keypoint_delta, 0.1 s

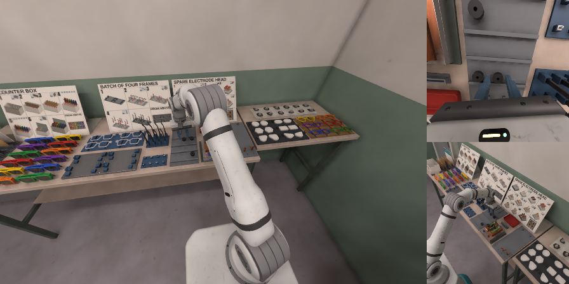R -181 581 636, 0 100 0, -95 0 -31, 34. Base. Camera 616, 0 70 71, 100 0 0

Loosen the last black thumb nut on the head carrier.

R501473499502501488497501512
